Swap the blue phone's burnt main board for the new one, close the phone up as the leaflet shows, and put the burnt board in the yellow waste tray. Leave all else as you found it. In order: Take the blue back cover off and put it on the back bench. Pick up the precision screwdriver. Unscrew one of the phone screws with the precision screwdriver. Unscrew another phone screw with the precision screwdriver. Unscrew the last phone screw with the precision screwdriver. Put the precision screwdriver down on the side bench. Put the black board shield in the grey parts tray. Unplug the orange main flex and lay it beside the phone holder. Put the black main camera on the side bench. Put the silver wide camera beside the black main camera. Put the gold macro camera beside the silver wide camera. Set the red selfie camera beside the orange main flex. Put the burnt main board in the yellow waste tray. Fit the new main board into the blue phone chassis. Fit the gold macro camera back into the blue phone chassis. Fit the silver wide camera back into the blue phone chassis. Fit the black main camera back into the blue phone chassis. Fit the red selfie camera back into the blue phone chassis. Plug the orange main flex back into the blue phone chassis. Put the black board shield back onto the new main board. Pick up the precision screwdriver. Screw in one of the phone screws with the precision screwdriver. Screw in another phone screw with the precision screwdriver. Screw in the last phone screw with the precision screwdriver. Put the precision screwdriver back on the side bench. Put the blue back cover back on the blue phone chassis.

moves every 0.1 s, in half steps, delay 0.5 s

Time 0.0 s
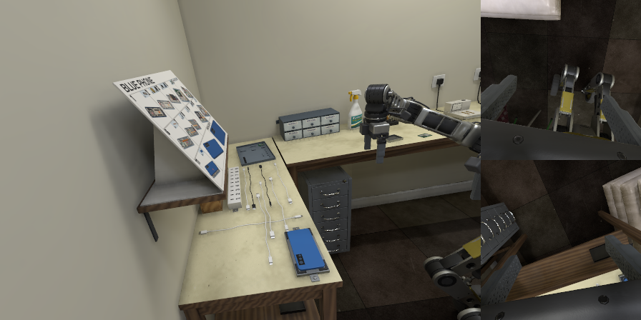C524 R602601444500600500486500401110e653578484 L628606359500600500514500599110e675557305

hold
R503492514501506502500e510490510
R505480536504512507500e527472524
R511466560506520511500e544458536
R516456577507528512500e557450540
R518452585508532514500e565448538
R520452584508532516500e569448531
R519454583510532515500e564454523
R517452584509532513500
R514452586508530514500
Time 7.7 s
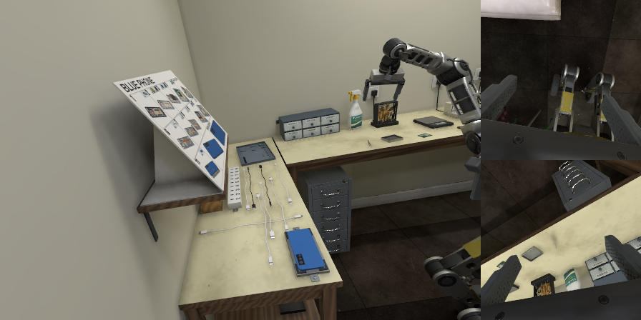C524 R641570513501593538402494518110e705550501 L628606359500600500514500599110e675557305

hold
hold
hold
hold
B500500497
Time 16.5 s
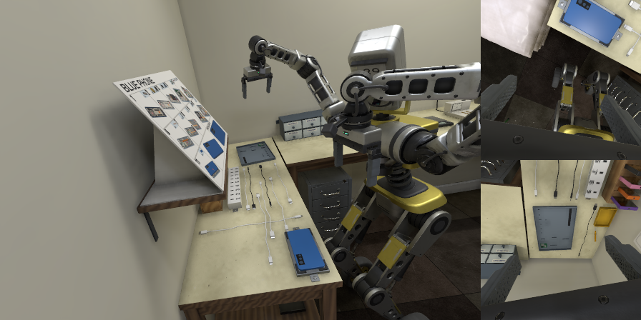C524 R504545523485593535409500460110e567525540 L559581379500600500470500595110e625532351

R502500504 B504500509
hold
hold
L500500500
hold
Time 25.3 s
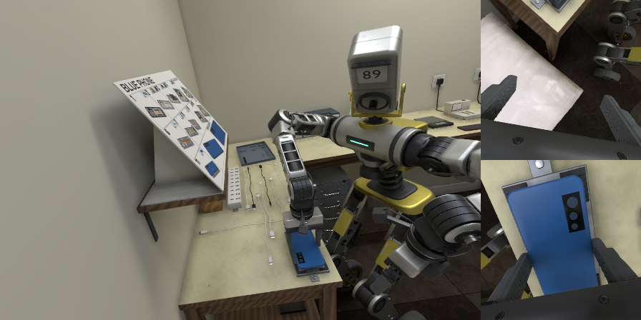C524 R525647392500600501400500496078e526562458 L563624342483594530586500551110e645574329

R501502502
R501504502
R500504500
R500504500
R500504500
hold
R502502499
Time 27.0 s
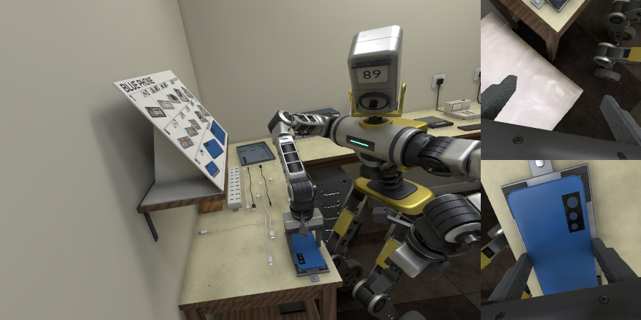C524 R526648392500600501400501496078e526564457 L563624342483594529586500551110e645574329

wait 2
R498498501
R496498500
hold
R500500500
hold
R500500500
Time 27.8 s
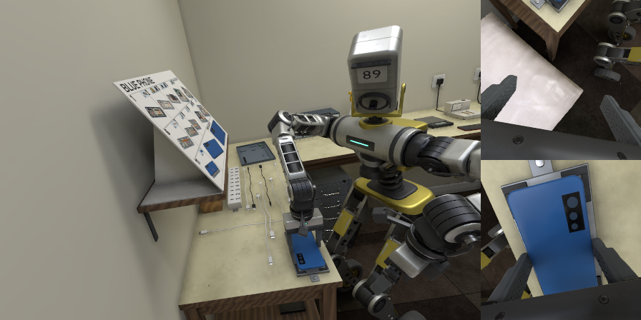C524 R526648392501600501400501496078e526563458 L563624342483594530586500551110e645574329

R500502500
R500502500
R500502500
R500504500
hold
hold
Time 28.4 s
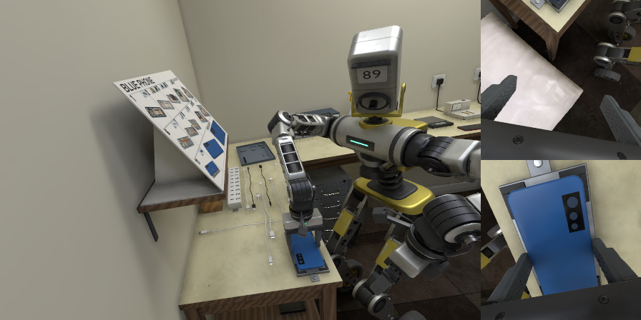C524 R525648392500600501400500496078e525564458 L563624342483594530586500551110e645574329

R500502500500498500492
R500502500500496500500
R500502500500494500500
R498502501500494500500
R498502501500492500500
hold
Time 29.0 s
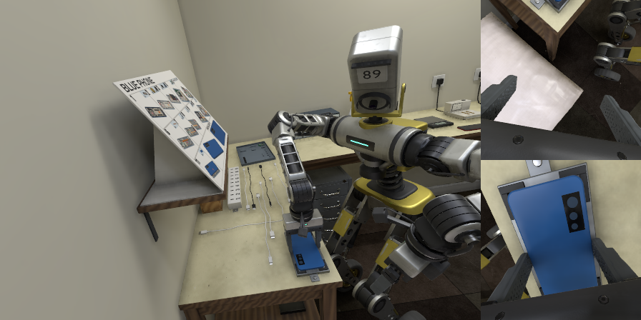C524 R525649392500600501400500496078e526564457 L563624342483594530586500551110e645574329

R498502501500492500500
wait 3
R498500501500496500500
R498500501500498500500
R498498501500500500500
R498498501500502500500
R500496500
R500496500
R499496498
R499494498
R500492500
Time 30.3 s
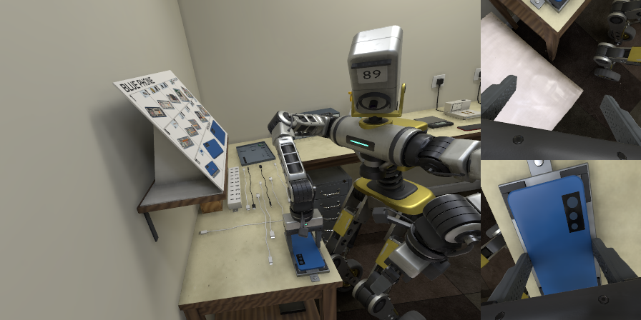C524 R525649392500600500400500495078e525564458 L563624342483594530586500551110e645574329

R501492502
R501494502
R500496500
hold
hold
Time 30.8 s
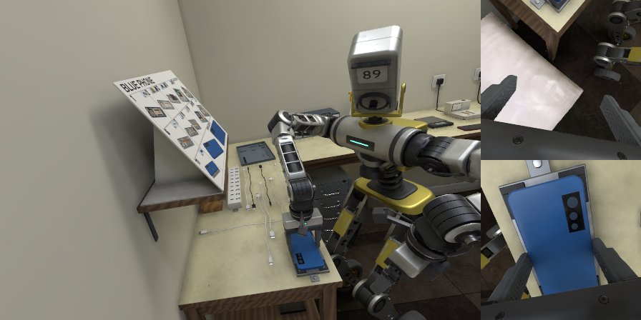C524 R525647392500600500400500495078e526563458 L563624342483594530586500551110e645574329

hold
R496478509
R490456519500502500500
R485456531498506501500
R480468543498508501500
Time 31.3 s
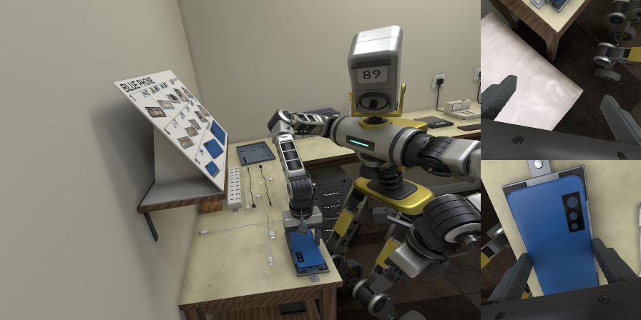C524 R525646392500600500400500496078e526562458 L563624342483594530586500551110e645574329

R476476553500510500500
R475482563502512499500
R473484573502514499500e488470563
R473484580500514500500
R472486583500514500500
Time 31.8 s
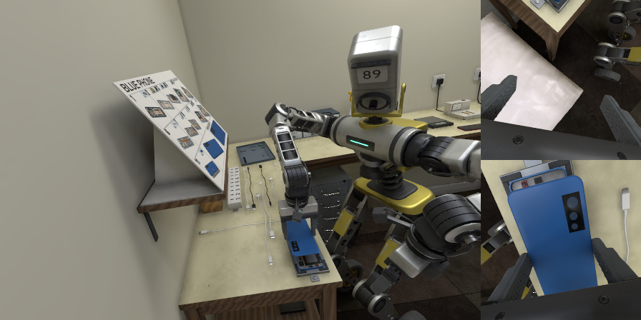C524 R521637400499600499400499500078e523556466 L563624342483594530586500551110e645574329

R469488587502512499500
R471490590502512499500
R475492593500514500500e492500591
R476494592500514500500e489518599
R478496591502512499500e493528601
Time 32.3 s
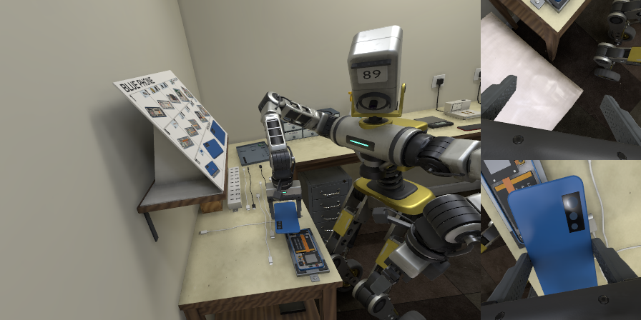C524 R514633419499600499401499512078e520548485 L563624342482594530586500551110e645574329

R482496589502512499500e498536598
R484496585501514502500
R489500585501516502500e513534588
R492500583502520499500e517542586
R493502585502522499500e523548585
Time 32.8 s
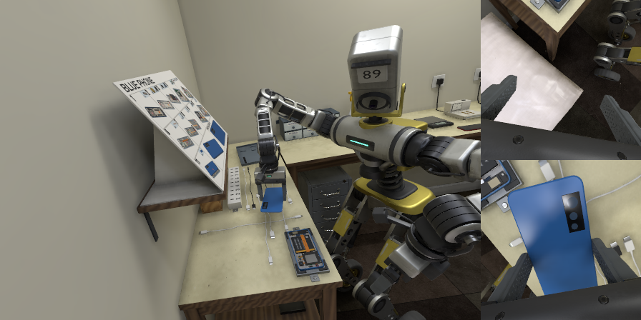C524 R507631445500600499403500524078e517550512 L563624342483594530586500551110e645574329

R495500584502522499500
R496500586500522500500e539546577
R496500586500522500500
R499502587502522499500
R500502586502522499500
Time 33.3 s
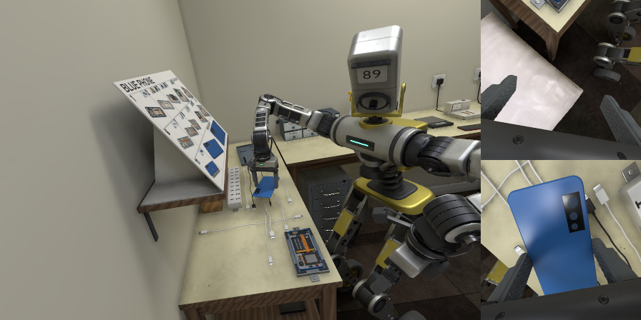C524 R503631469499600500409499540078e521561537 L563624342483594530586500551110e645574329

R499502587500522500500
R497502588500522500500
R500500586502522499500
R502500585502520499500
R502500585503520501500
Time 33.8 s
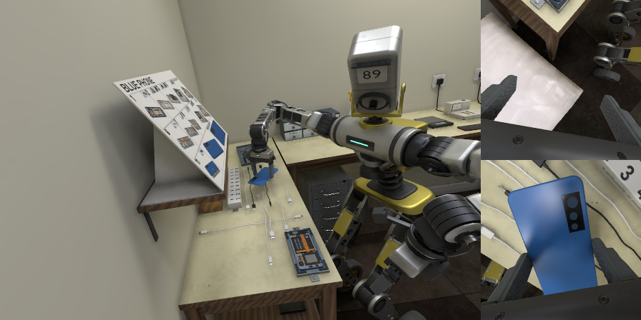C524 R502631493499600499419500559078e534575558 L563624342483594530586500551110e645574329

R501500583503522501500
R501500583500522500500
R506502583500522500500e550530514
R507500580502522499500
R508498579502520499500e546506510
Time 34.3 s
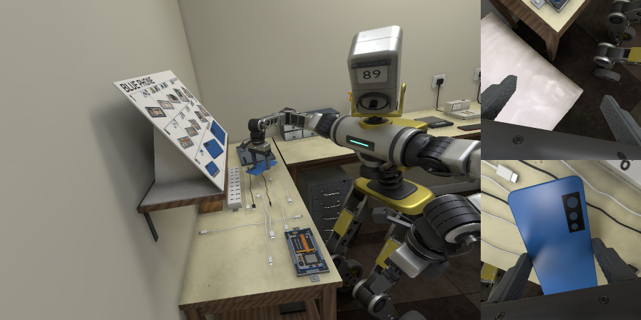C524 R503631517499600499433500575078e551591569 L563624342483594530586500551110e645574329

R517498579500518500500e556496511
R528502582500514500500e563490512
R535502583500512500500e566486510
R540500583500512500500e567476507
R548502586502512499500e574468503
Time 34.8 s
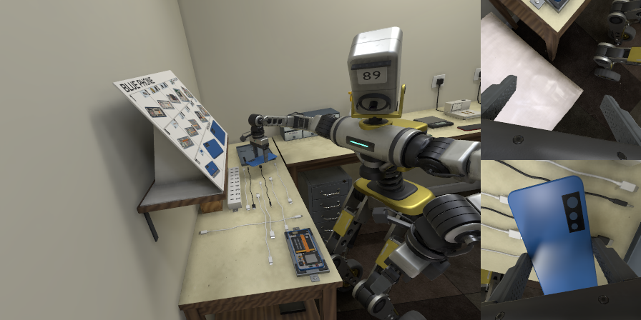C524 R504631540499600499451500587078e564599573 L563624342483594530586500551110e645574329

R553504587503512501500e579460499
R559504589501512502500e576456494
R565504588500512500500
R568508586500514500500
R568512581500514500500
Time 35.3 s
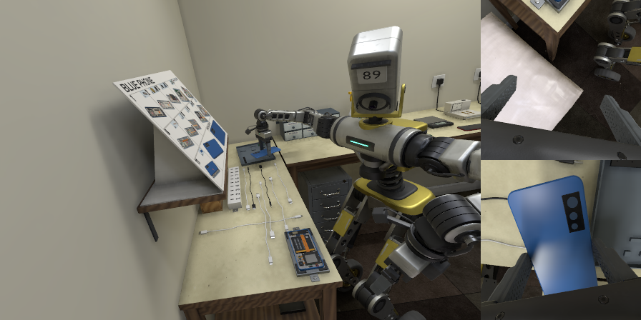C524 R514632563500600499462501592078e584593576 L563624342483594530586500551110e645574329

R568510577500512500500
R568510573502512499500e540506486
R567512566502512499500
R560512557500512500500
R536508533
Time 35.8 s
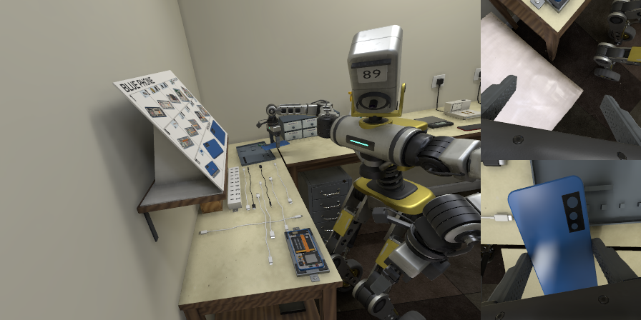C524 R532634588499600499474500597078e603587573 L563624342483594530586500551110e645574329

hold
hold
hold
hold
hold
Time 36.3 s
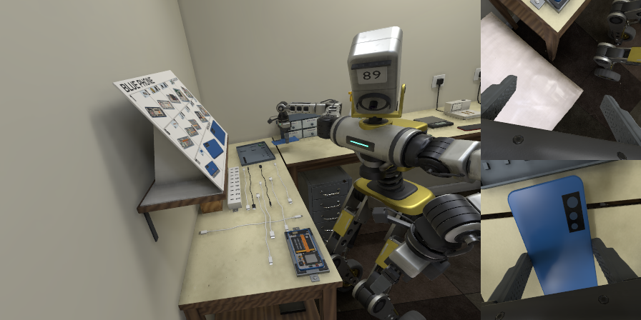C524 R548636604499600499484500599078e612588569 L563624342482594530586500551110e645575329

hold
hold
R498500501
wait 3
R526522515500508500500
R551546532500514500500e526522486
R559554539500516500500
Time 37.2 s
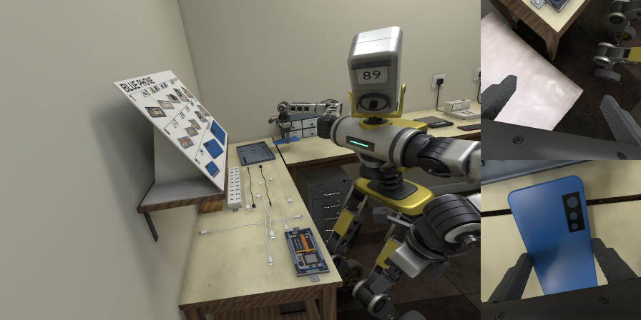C524 R548636604499600500484500599078e611588570 L563624342483594530586500551110e645575329

R553552535500516500500e519504490
R532532522
R511508508
hold
hold
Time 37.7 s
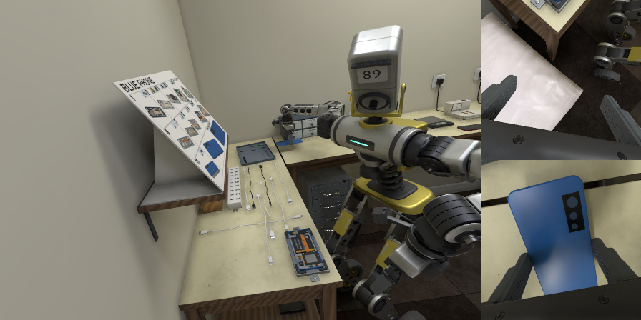C524 R556645610499600499492500600078e615591567 L563624342483594529586500551110e645574329

hold
R500502500
R500506500
R499506498
R499506498
R500506500
R500506500
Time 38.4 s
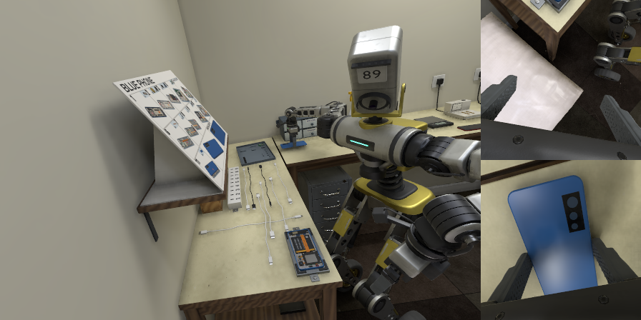C524 R560649613499600500496500600078e617591567 L563624342483594530586500551110e645574329

R500504500
R500506500
R500506500
R500506500
R500506500
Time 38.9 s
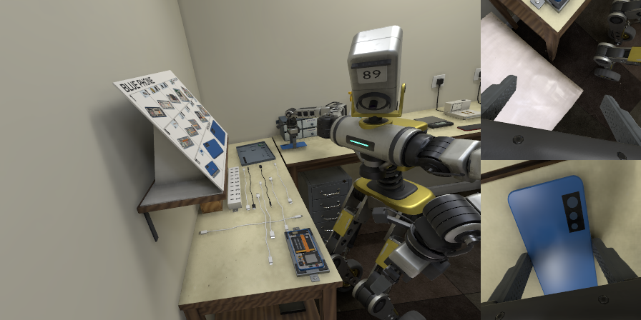C524 R560651612499600500496500600078e617592567 L563624342483594530586500551110e645574329

R500508500
R500506500
R500498500
hold
hold
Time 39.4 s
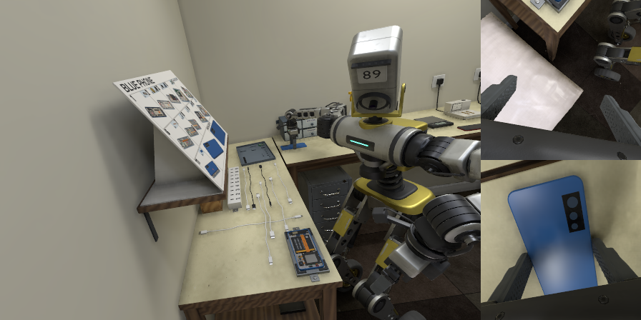C524 R560652612499600500496500600078e617592567 L563624342483594530586500551110e645574329

hold
hold
hold
R500500500500500500514
R500498500
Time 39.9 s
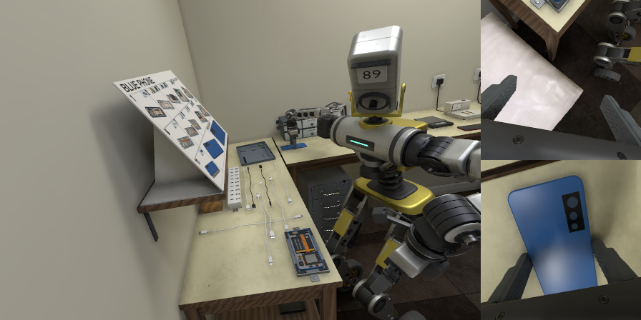C524 R560652612499600500496500600078e617592567 L563624342483594530586500551110e645574329

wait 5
R500472500501498497500 L507492492494498494500
R500446500501494497505 L515484481488496486500
R496442497499486498500 L522476473483496482500
R494448497499476498500 L528472467480496479500
R486456494500468500500e491486505 L529468464477496478500
